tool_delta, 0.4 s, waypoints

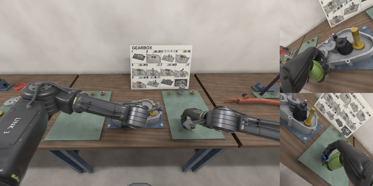R 230 497 297, 0 100 0, -15 0 99, 18, tips 16 30 124, 24 63 126, 6 63 125, -10 43 56, -22 42 51. L -45 494 317, -2 100 3, 43 4 -90, 0, tips 17 -35 106, 19 -55 108, 7 -44 68, -10 -42 60, -21 -41 55. Base. Head 0 43. Camera 537, 0 68 73, 100 0 0

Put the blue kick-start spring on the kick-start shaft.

R500500500500500500485t501509498i499496498m500496499r500500500l501499500 L500499503t501498500i500502499m500500500l500500500 B500500500 E501500
